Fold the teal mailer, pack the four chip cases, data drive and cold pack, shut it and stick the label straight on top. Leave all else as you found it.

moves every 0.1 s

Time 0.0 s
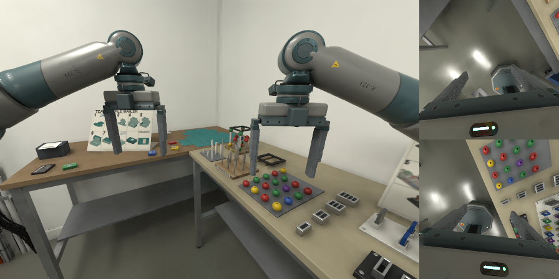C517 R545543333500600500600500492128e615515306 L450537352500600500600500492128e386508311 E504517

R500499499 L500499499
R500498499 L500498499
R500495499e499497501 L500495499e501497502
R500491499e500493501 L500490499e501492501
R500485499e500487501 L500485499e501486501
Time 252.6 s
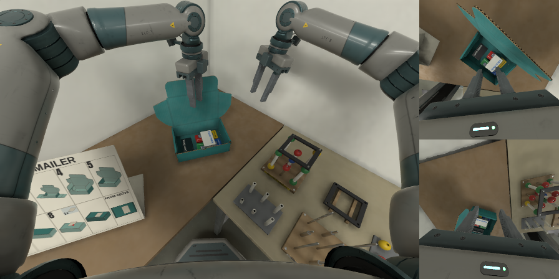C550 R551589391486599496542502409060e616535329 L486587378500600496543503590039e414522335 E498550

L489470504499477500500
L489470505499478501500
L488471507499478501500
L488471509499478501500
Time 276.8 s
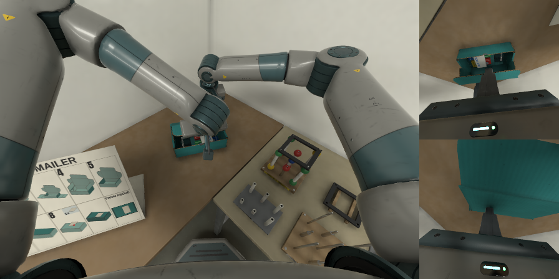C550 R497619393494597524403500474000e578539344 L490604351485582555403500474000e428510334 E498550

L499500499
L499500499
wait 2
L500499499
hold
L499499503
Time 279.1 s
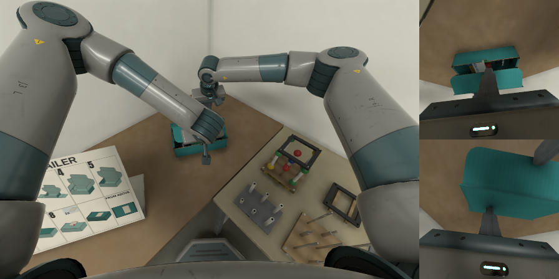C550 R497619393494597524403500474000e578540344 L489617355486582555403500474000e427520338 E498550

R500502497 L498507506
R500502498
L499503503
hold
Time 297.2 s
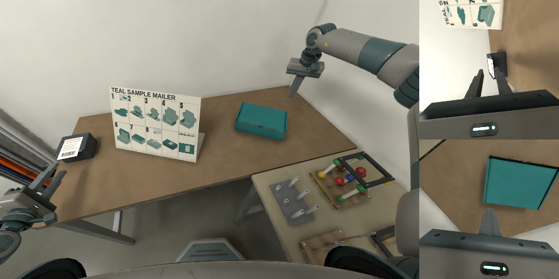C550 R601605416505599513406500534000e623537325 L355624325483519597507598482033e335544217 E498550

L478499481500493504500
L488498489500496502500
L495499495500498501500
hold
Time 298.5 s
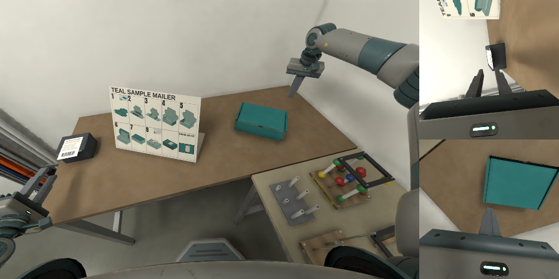C550 R601605416505599513406500534000e623537325 L349624320475519595505598482033e335543215 E498550

L501502506501500500500
L501505514502500501500e496509525
L501509524504499501500
L501511529504499501500
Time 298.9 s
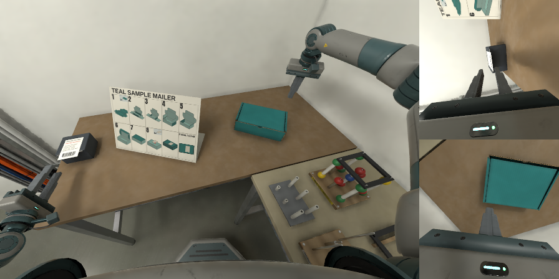C550 R601606416505599513406500534000e623537326 L349627325475516595504599485033e334546221 E498550

L500512532504498501500
L499510533503499501500
L498508532502499501500
L497507529
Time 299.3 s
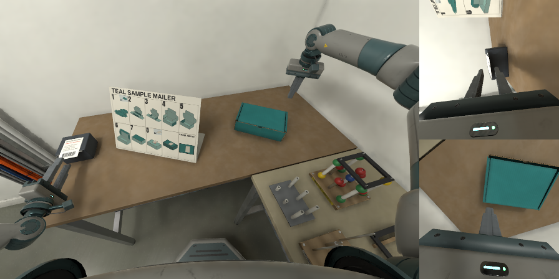C550 R601606416505599513406500534000e623537325 L349630337474512596503599488033e333552234 E498550

L496505525
L496504521
L497502517
L497501512
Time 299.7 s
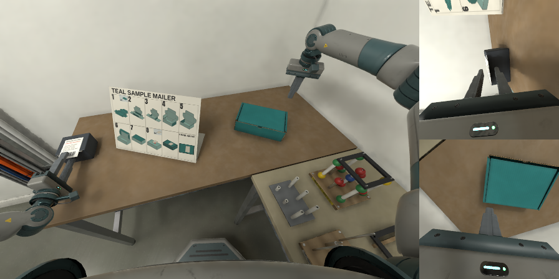C550 R601606416505599513406500534000e623537325 L347632343473512596503599488033e334555240 E498550

L498500507
L500499503
hold
hold
L501498498501500500485
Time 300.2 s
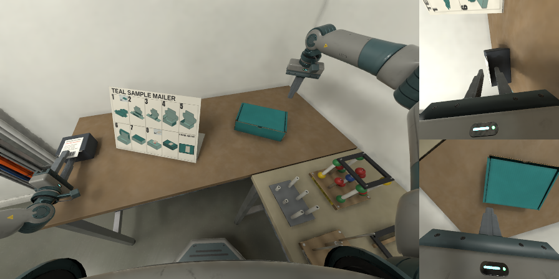C550 R601606416505599513406500534000e623537325 L347632345473513596503599488033e334555241 E498550

L501497497501500500467
hold
hold
L501501498499500500500
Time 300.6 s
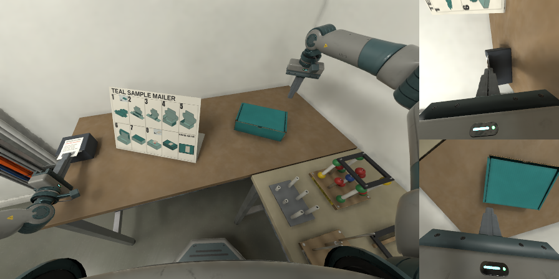C550 R601606416505599513406500534000e623537325 L347631345473511596503599489000e334555241 E498550

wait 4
L501499498
L501496498
L500494498
L500491498
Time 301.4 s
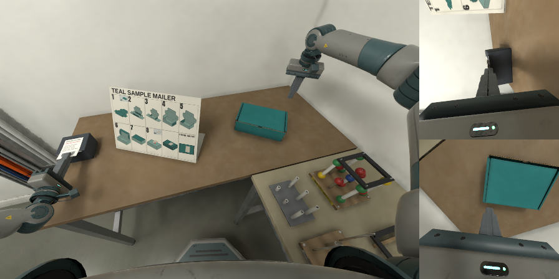C550 R601606416505599513406500534000e623537325 L347631345473512596503599488000e334555239 E498550

L500491499
L500490499
L500490499
L500490500
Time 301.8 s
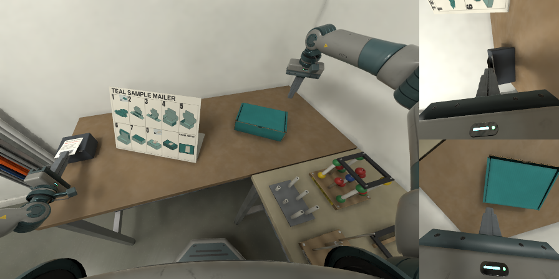C550 R601606416505599513406500534000e623537325 L347628345473512596503599488000e334553237 E498550

L501489500
L501488500
hold
hold
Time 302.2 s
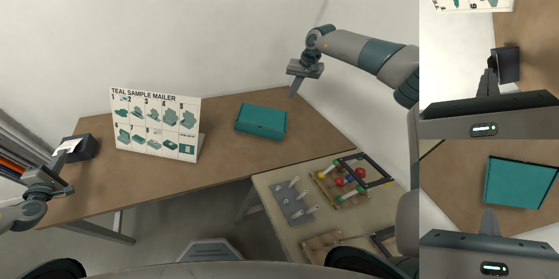C550 R601606416505599513406500534000e623537325 L347625346473512596503599488000e333552235 E498550

hold
L500498500
hold
hold
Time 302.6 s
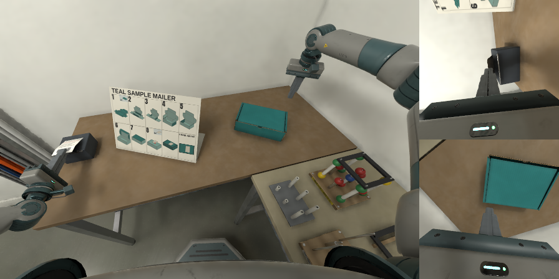C550 R601606416505599513406500534000e623537325 L347625346473512596503599488000e333552235 E498550

L501494499
L501490500
L501485500
L501483500
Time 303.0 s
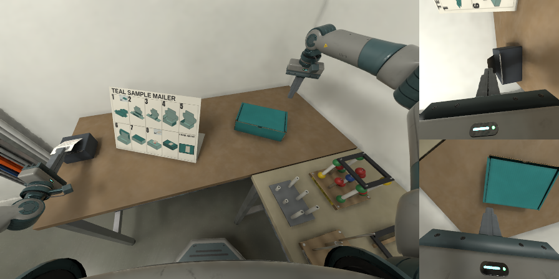C550 R601606416505599513406500534000e623537325 L347622346473512596503599488000e333551233 E498550

L501480500
L501478501
L502475502
L503473502
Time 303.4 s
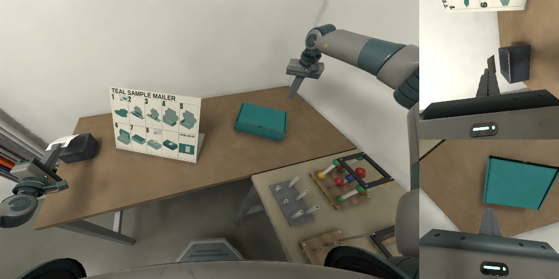C550 R601606416505599513406500534000e623537325 L347615347473512596503599488000e333548228 E498550

L504469504
L505468505
L504476504
hold
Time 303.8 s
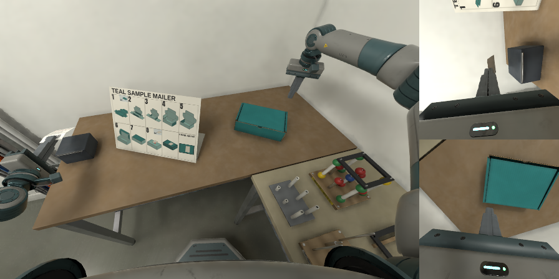C550 R601606416505599513406500534000e623537325 L348606348473512595503599488000e334546224 E498550

hold
hold
L504487503
L508474507
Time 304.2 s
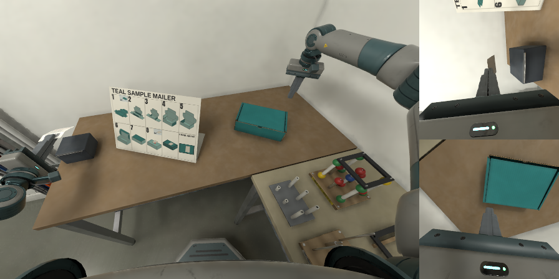C550 R601606416505599513406500534000e623537325 L348605348473512596503599488000e334546223 E498550

L513459512
L517452515
L521450518
L525451521
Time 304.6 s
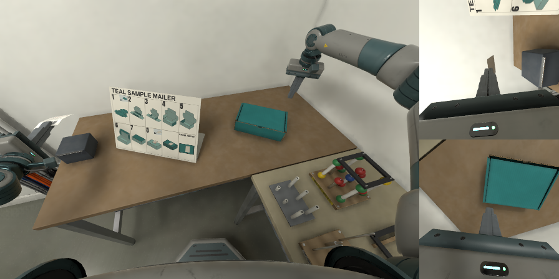C550 R601606416505599513406500534000e623537325 L353590354473513595503599488000e334544222 E498550

L529454522
L532457522
L536460523
L540464524500501500500
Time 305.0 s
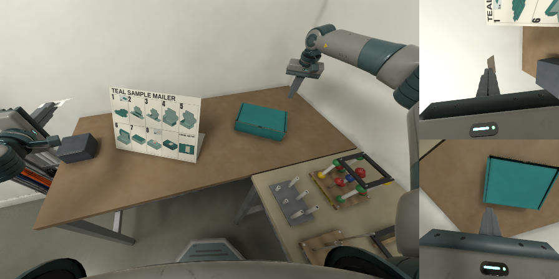C550 R601606416505599513406500534000e623537325 L363575362473513596503599488000e333546230 E498550

L544469524500502500500
L547472522500503500500
L549476521500504500500
L552478520500504500500
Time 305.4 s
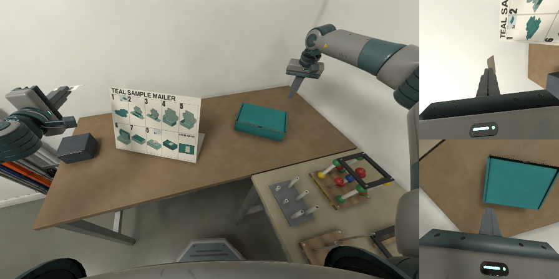C550 R601606416505599513406500534000e623537325 L378566370476513596503599487000e334548246 E498550

L553482520500505500500
L554485521500505500500e514503560
L554489521500505500500
L555491520500505500500
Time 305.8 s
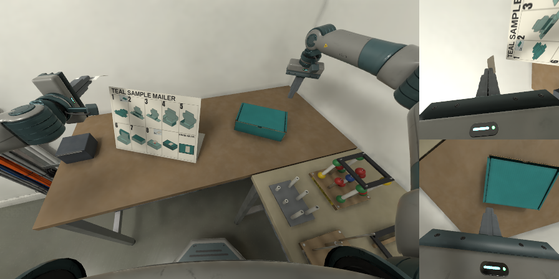C550 R601606416505599513406500534000e623537325 L394561376481514597502599487000e338549265 E498550

L555493518500505500500e522502558
L555494516500506500500
L555495514500506500500
L556496513500507500500
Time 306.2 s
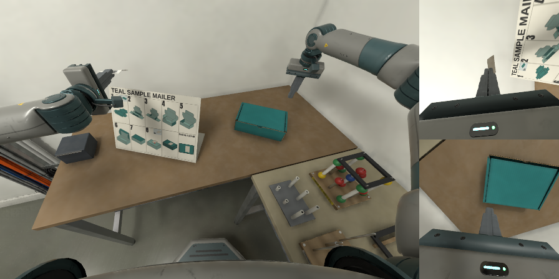C550 R601605415505599513406500534000e623537325 L415558383488514598501599486000e345550283 E498550

L557497512500507500500e530501549
Re497501503 L558497512500507500500
L558497511500506500500
L557496511500507500500
